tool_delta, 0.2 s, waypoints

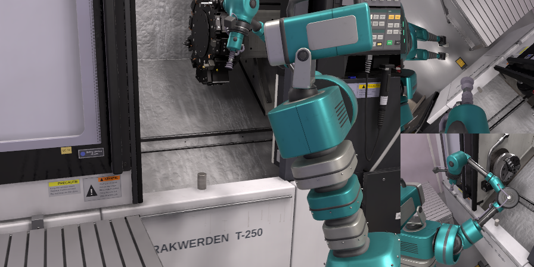R 81 136 1212, -22 95 -22, -97 -20 13, 40. Camera 641, 0 26 97, 100 -1 0

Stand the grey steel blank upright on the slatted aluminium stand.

R477499516495499517500
